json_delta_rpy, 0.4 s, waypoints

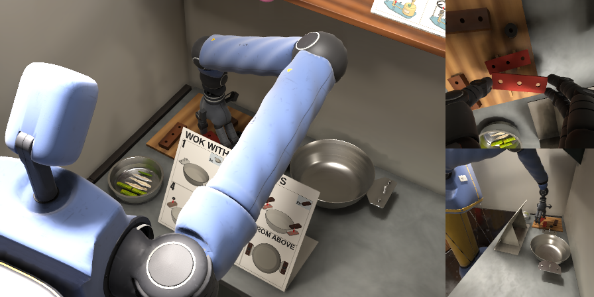R 793 54 82, 0 0 -100, -46 -89 0, 106, tips 0 -66 177, 15 63 178, -15 63 178. Base. Camera -450 -597 1549, 61 31 -73, 44 -90 -1

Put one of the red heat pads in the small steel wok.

{"arm": {"position": {"x": 36.8, "y": -37.7, "z": 16.4}, "rotation": {"roll": 0.0, "pitch": -0.3, "yaw": -27.0}, "grip": 0.60, "thumb": {"thumb_x": 0.0, "thumb_y": 6.0, "thumb_z": -0.2}, "index": {"index_x": 0.0, "index_y": -5.4, "index_z": 0.3}, "middle": {"middle_x": 0.0, "middle_y": -5.0, "middle_z": 0.5}}, "base": {"forward": 0.1, "left": 0.1, "turn_left": 0.0}}
